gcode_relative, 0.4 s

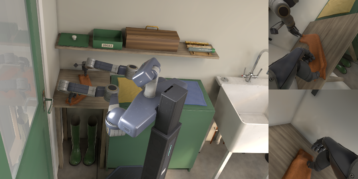R 758 -202 879, 18 -12 -98, 81 -54 21, 44, tips 15 17 124, 21 77 126, 4 76 125, -13 76 121, -27 78 109. L 594 76 860, 13 -1 -99, -36 93 -5, 44, tips 15 -17 124, 21 -76 125, 4 -76 125, -12 -76 121, -27 -78 109. Base. Camera -534 1057 2098, 43 -67 -60, -79 -61 12

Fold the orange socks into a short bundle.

T1 G91 G1 X-60.1 Y2.6 Z11.2 A-7.7 B-11.4 C11.9 S44.0
T2 G91 G1 X-0.9 Y3.3 Z2.4 A-0.7 B0.2 C-2.2 S43.3
T2 M100 (thumb) -0.3 -1.6 -0.2
